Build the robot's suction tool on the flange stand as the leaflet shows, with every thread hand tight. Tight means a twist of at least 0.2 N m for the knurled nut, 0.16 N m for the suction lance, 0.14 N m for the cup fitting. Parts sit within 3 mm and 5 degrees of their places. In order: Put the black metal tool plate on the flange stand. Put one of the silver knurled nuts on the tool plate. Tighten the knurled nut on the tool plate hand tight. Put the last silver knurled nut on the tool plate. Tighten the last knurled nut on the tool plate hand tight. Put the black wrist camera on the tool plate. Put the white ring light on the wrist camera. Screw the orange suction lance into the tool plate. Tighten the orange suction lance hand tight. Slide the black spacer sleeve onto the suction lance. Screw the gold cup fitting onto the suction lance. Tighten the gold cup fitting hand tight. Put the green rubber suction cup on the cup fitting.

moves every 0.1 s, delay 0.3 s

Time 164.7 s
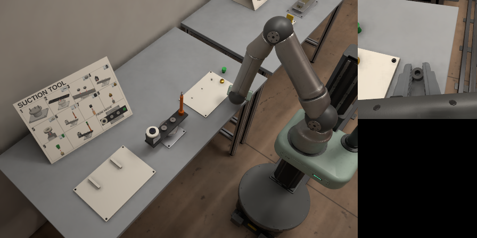C554 R584811518527567570593500464016e589684476

R482471490500493500500
R469468483500488500500
R464467480500486500500e518480476
R464468480500485500500
R464468481500485500500
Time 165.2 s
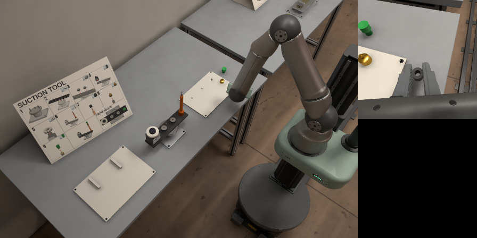C554 R580803516523567571595500469016e594678470

R463467479500486500500
R463467479500486500500
R463468479500485500500
R463468479500485500500
R463467480500486500500
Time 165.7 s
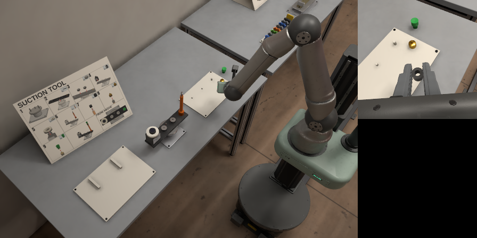C554 R560785505503567574600500496016e604668457

R464467479500486500500
R464468479500485501500
R463469478500485501500
R461471477500485500500e506498497
R458476475500484500500
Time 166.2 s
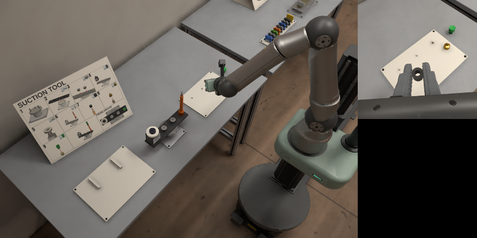C554 R540767493483567573597499524016e613663448

R457484475500483500500
R455496473500483500500
R458506474500484501500
R474507484500490501500
hold
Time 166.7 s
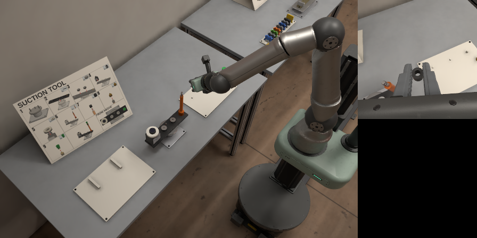C554 R518753480462567564586499551016e614662446

R500500500
hold
hold
hold
hold
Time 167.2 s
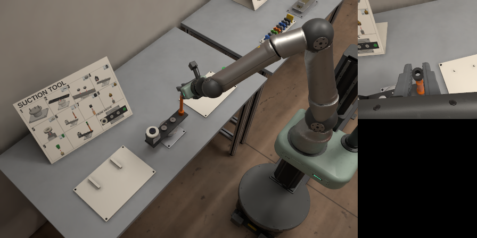C554 R506755473453566558577500564016e608665447

hold
R501500500
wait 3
R500502500
R500505500
R500507500
R500509500
R500511500
R500513500
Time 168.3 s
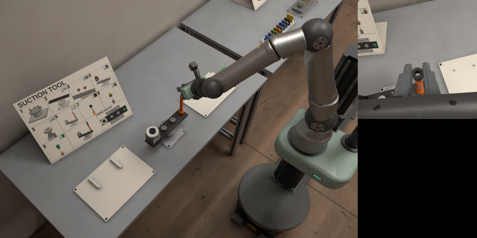C554 R506756473453566558577500563016e607665447

R500514500
R500513500e493504506
R500508500
hold
hold
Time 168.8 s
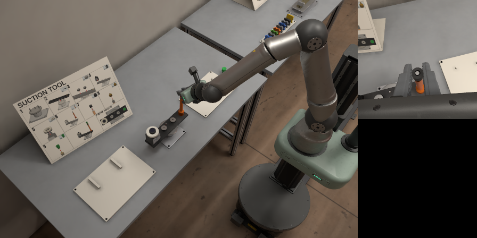C554 R506762473453566558577500563016e604666448

hold
R500501500500499500522
hold
R500500500
hold
hold
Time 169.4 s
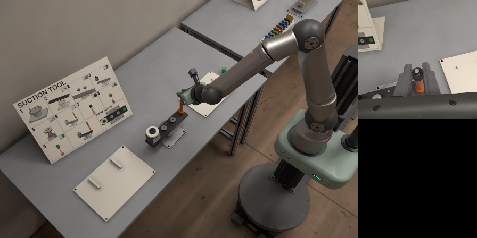C554 R506764473452566558577500564027e603667450

hold
R503490497499500500500
R508479497498501499500
R518472505495501495500
R525474516491500492508
R530486526488500491500
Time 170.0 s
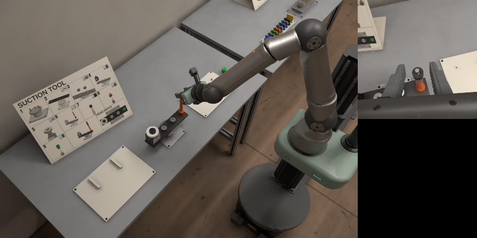C554 R507761472452567557577500564038e604666449

R531502532488500490500
R529517534489500491500
R527526533490500492500
R525530533491500492500
R524531533491500492500e496506528
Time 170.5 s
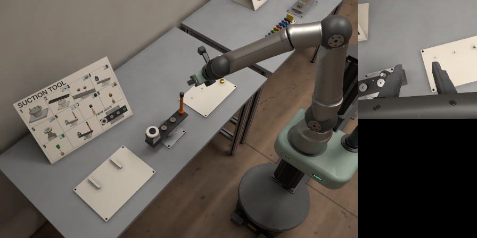C554 R522755484464582544577500563046e620661446

R525531532491500492500e496508532
R525530532491500493500
R524530532492500493500
R524530532492500493500
R524530532491500493500
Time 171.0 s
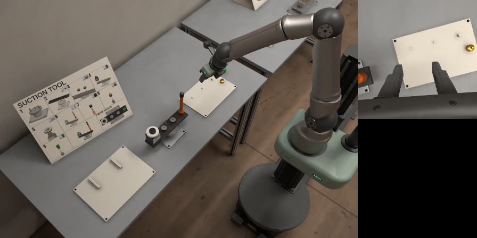C554 R536771502477593528577500563046e619663459

R525530532491500493500
R525529532492500492500
R525528532492500492500
R526528532491500493500
R525526530492500494500
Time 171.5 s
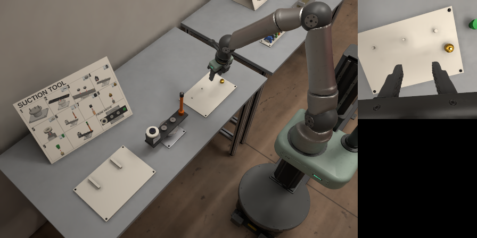C554 R549788520489599512577500563046e618671479

R515515518496500496500
R505505506
hold
hold
hold
